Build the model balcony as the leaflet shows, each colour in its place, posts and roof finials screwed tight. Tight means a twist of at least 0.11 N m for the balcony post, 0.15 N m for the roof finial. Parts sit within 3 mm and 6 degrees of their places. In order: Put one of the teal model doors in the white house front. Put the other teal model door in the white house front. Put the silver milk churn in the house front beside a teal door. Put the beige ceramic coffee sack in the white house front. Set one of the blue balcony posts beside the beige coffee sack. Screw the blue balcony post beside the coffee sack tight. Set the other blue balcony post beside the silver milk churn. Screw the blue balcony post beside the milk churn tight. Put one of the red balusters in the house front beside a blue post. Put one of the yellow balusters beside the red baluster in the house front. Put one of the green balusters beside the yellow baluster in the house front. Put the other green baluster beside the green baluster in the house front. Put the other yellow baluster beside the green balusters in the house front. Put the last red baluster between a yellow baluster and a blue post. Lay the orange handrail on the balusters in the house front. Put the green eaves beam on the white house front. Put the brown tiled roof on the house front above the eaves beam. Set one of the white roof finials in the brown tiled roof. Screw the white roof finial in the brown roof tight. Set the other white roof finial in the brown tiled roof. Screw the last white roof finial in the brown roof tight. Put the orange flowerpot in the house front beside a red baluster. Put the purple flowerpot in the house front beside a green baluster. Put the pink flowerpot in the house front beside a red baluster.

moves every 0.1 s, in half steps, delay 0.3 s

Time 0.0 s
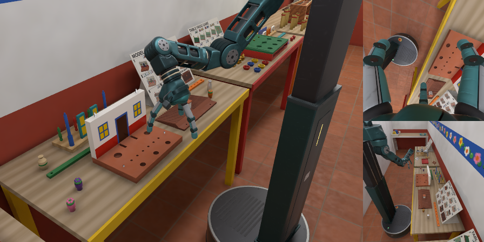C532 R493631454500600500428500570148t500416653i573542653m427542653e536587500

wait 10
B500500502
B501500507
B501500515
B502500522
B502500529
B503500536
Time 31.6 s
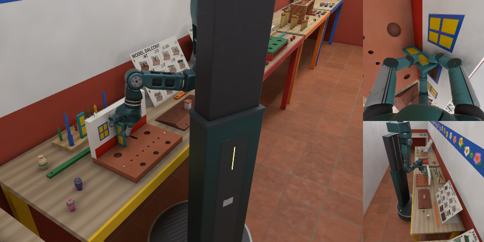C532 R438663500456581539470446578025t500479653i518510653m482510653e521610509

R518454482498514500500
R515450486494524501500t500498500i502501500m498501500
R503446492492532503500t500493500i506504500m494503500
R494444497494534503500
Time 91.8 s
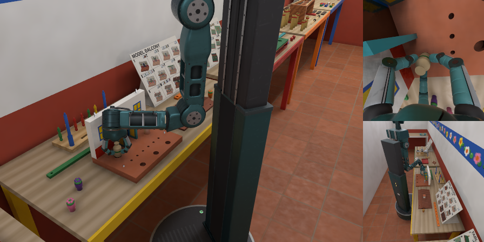C532 R435680486495597522522523405027t500478652i520511652m482511652e506629472

R500506502i490492495
R500506502i490492495
R502506502i490492495m510494496
R502506500i490492495
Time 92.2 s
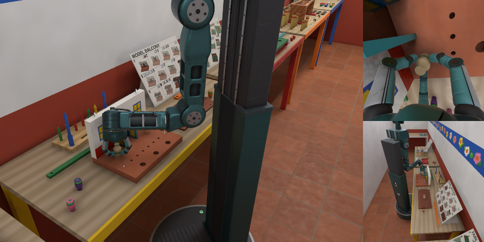C532 R435681486495597522522523405027t500478652i520511652m481511651e506629472

R502504500t500508497i489492494m511494495
R502504502t500510497i487491494m513493494
R502506502t500511496i486490493m514492493
R502506500t500509496i487491493m513493494
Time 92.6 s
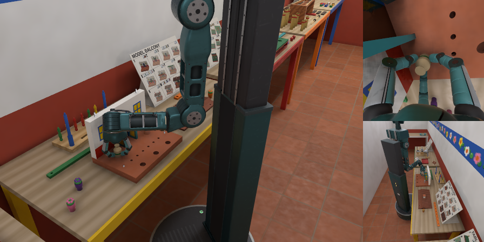C532 R435682486495597522522523405027t500478652i519511652m481511652e507629472

R500500500t500511496i486490493m514492493
Rt500511495i485489492m515491492
Ri485490492
Ri485489492
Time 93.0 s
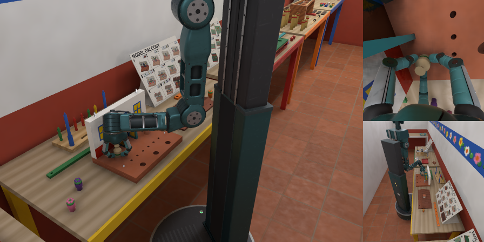C532 R435683486495597522522523405027t500478652i519511652m481511652e507629472

Ri485489492
Ri485489492
Ri486490492m514492493
R502500502t500505498i493495497m507496497
Rt500499500i500500501m500500501
Ri501500500m499500500
Rt500498500i501501500m499501500
Rt500498500i502501499m499501499
Rt500497500i502501500m498501500
R500500500t500498500i502501500m499501500
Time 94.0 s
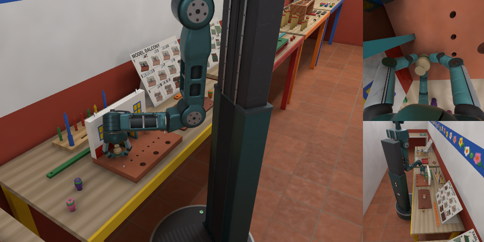C532 R435683486495597522522523405030t500477652i520512653m480512652e507629472

Rm499501500
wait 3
R500490500
R500480500
R500468500t500499500i501501500
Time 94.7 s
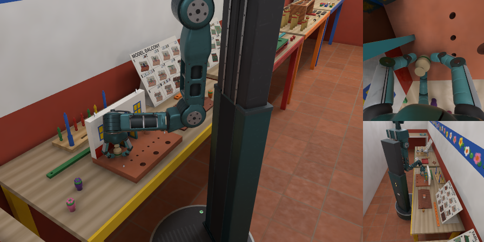C532 R436683486495597522522523405035t500474652i523513652m477513652e507629472

R502456498m499500500
R503442494498500504500
R507430489497500508500t500499500
R509422485495498513500
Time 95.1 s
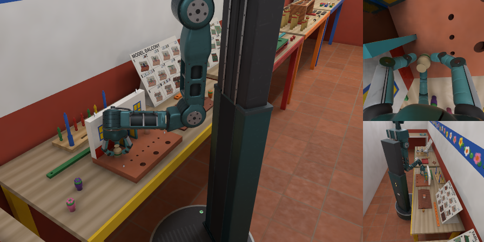C532 R436679486495597522522523405036t500474652i523513652m477513652e507629472

R511416485493498515500
R509414485493496513500
R503416488495492511500
R487420495499488506500
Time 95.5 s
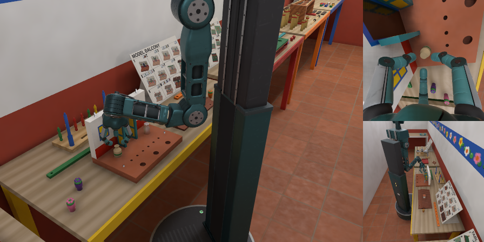C532 R437664484488597520521522405038t500472652i524514652m477514652e508629473

R470426503502488504500
R449438513506488497500
R436452520509488493500
R426462525511488491500
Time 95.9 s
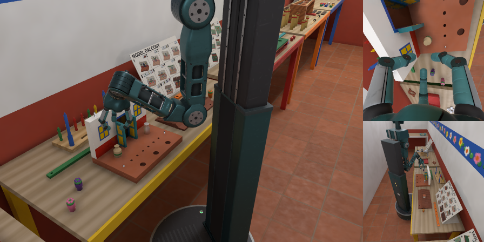C532 R437648481480597516524521405038t500472652i524514652m477514652e506629472

R425470530511492489500t500501500i499499500m501500500
R423474532507494487500t500503500i496498499m504498499
R423476532503496486500t500501500i499499500m501500500
R423478534499500486500t500503499i495497498m505497498
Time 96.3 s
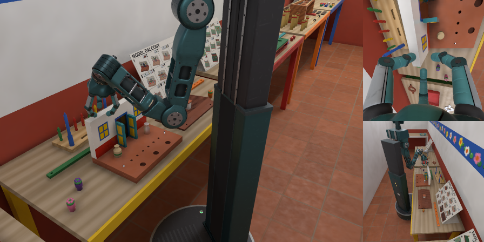C532 R426635484481596519533524409038t500472652i524514652m477514652e488627468

R421482534493502489500t500499501i501501501m499501501
R421488536487502489500t500499501
R426498540483502488500
R432518543481500490500
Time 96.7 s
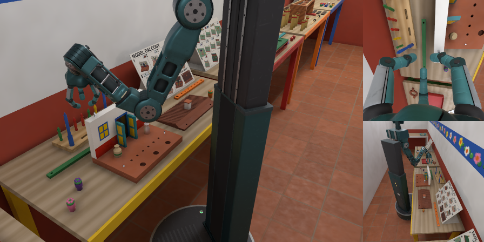C532 R407629492492597521539523411033t500474652i521512652m479512651e468620469

R442540542479494492500
R455562535482484498500
R469576527488476503500
R485584516495476507500
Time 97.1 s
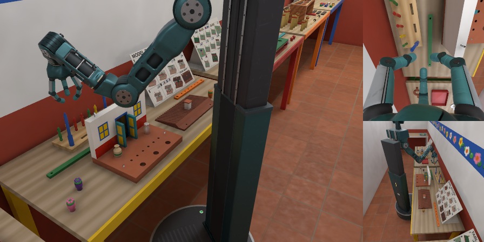C532 R391629501502600510540508409035t500473653i522513653m478513652e452610475

R493584507499480508500
R496580500499488506500
R498576498
R498566498
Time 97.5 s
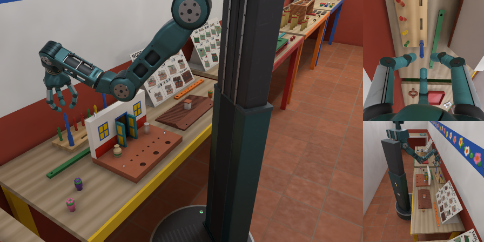C532 R383644507503600500553499415036t500473653i523513653m478513653e452609481

R500556498
R500544498
R502534498
R502524498
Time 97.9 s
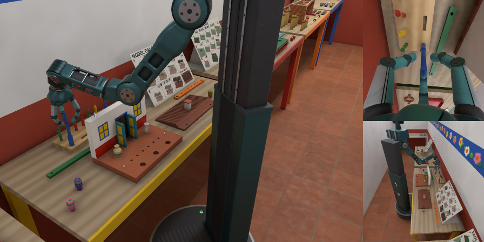C532 R382660507501600500558499418036t500473653i523513653m478513653e456613481

R502516498
R500508500
hold
R500500500
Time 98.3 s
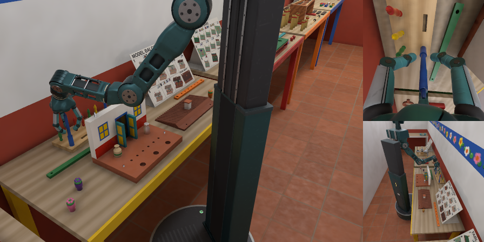C532 R383667507501600500558499418036t500473653i523513653m478513653e457614481

hold
R500500500t500504500i497498500m502499500
Rt500506500i495497500m504497500
hold
Rt500504498i495497498m505497498
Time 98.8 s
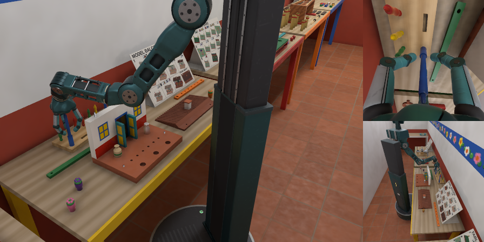C532 R383669507500600500558500418035t500474653i523513653m478513653e458614481

Rt500503500i498499500m502499500
R500500500t500505500i496498500m504498500
Rt500503501
Rt500505500i496498500m504498500
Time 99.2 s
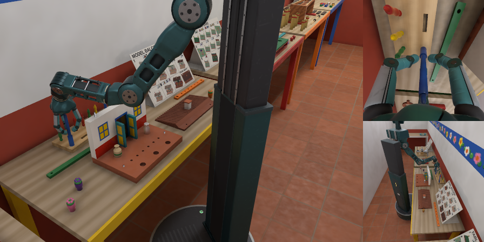C532 R383669507500600500558500418025t500479652i518510652m482511652e458614481

Rt500505500i496497500m504498500
Rt500505500i496497500m504498500
Rt500505500i495497500m504498500
Rt500500499i497499500m500500499
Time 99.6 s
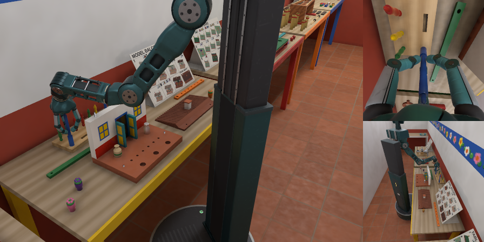C532 R383669507500600500558500418016t500484653i514508653m485508652e458614481

Rt500505497i494496496m507496496
Rt500510494i488493492m513493492
Rt500510495m512493493
hold
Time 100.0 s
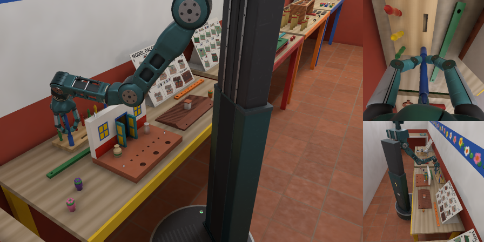C532 R383669507500600500558500418010t500487653i511506653m487508653e458614481

Ri490494494m511493494
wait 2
R500496500
R500492500
R502488500
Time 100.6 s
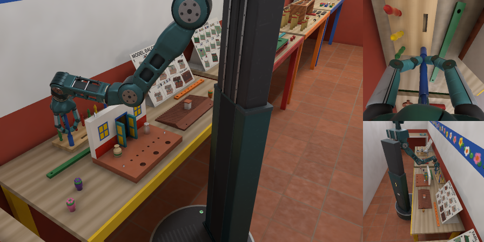C532 R383669507500600500558500418008t500489652i510506652m488507652e458614481

R502488500
R500488500
R500488500
R500488500
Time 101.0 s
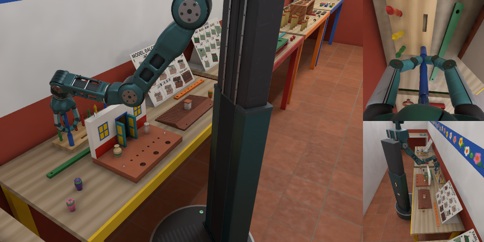C532 R383667507500600500558500418008t500489652i510506652m488507652e458614481

R500488500
R500488500
R500492500
hold
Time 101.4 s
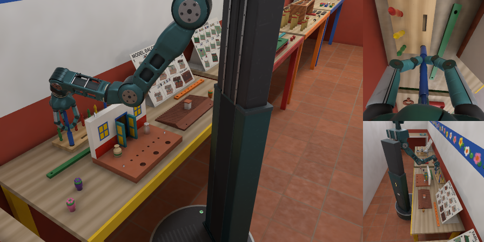C532 R383665507500600500558500418008t500489652i510506652m488507652e458614481

hold
R500492500
R500484500
R500474500
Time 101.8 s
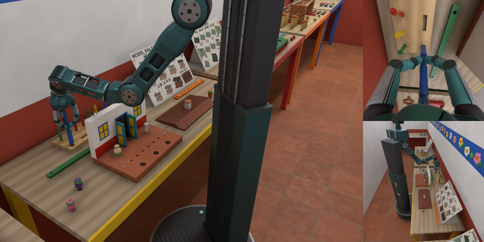C532 R383663507500600500558500418008t500489652i510506652m488507652e457613481

R500464496502498500500
R503456490502494500500m511492494
R506452479502492500500m511492494
R513452465502488500500m511492494
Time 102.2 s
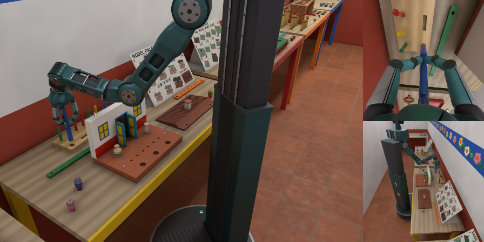C532 R383659507500600500558500418008t500489652i510506652m488507652e457613481

R517454452502484500500m511492494
R521460446500484500500i489494493m511492493
R526466441500484500500t500511495i487493492m513491492
R530472441500486500500t500512494i486492491m515490491
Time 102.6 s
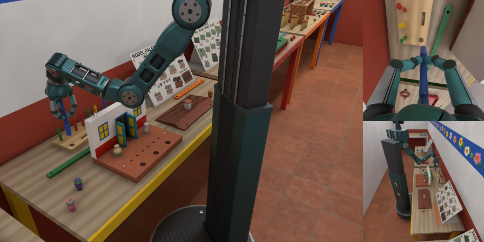C532 R384650502500600502562502422008t500489652i510506652m488507652e457614479

R536478440500486500500i485492491m515489491
R541484444500484500500m515489491
R545490447500484500500m515489491
R549494451498486498500m515489491
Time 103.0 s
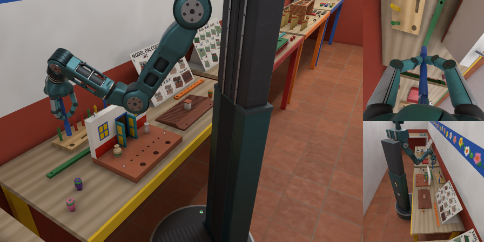C532 R391642488498600502572503431007t500489652i510506652m488507652e461617474

R556498454498488498500m515489491
R559502462498488498500m515489491
R561504470498488498500m515489490
R564508476498488498500t499510495i487493492m513490492
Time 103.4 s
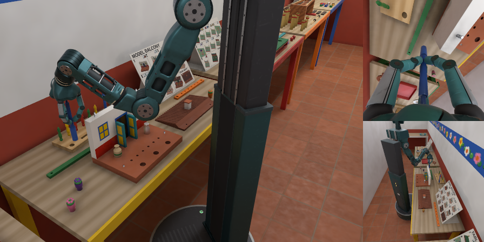C532 R401640477498600502579503439007t500489652i510506652m488507652e469621469

R566512481498488498500t499511494i486492491m514489491
R569516485498490496500t499510495i487493492m513490492
R569516487500492496500t499508496i490495494m510491493
R571518491500492496500t499508496m510491493
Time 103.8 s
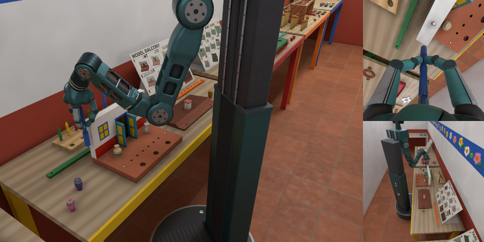C532 R413641471498600501584502446007t500489652i510506652m488507652e480625468

R572522495500490498500t499508496m510491493
R570528497500490498500m510491494
R564532502500490498500m510491494
R547540503502490500500m510491494
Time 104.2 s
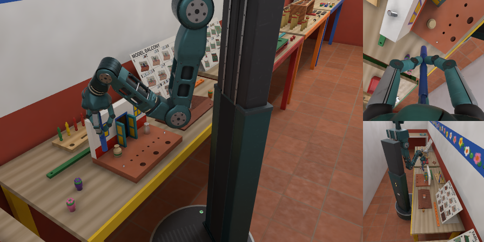C532 R430645468500600500588500453007t500489652i510506652m488507652e494628469

R530546503502492500500m510491493
R514544503502496500500m511491493
R504538500m511491493
R502530500m510491494
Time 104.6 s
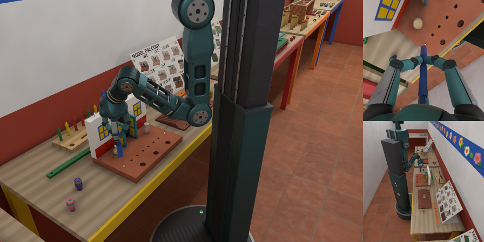C532 R443653468500600502592500460007t500489652i510506652m488507652e512629473

R500520502t499509496m510491494
R500510502t499509496m510491494
Rt499509496m511491493
Rt499509496m511491494
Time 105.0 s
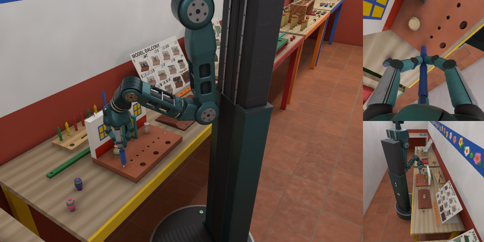C532 R444660468500600502592500461007t500489652i510506652m488507652e519628475

Rm511491493
Rm511491493
R500500500500498502500t499509496i490495495m511491493
R500500500498498502500m511491493
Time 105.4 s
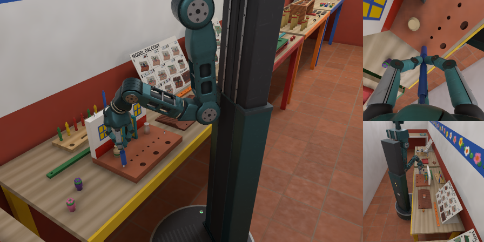C532 R444661469500600502592501461007t500489652i510506652m488507652e519628475

R500502500496500502500t499509495m511491493
Rt499509495m511491493
R498502500498500502500t499509495m511491493
R498502500498500502500i490495494m511490493
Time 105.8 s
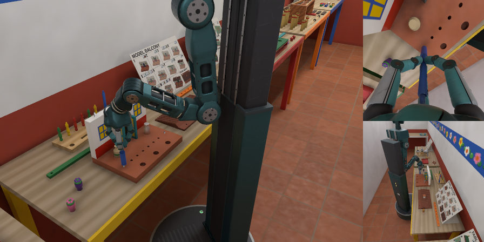C532 R444661469499600502592501461008t500489652i510506652m488507652e520628475

Rt499509496m511490493
Rt499509496m511490493
Rt499509496m511490493
Rt499509495i491495495m511490493
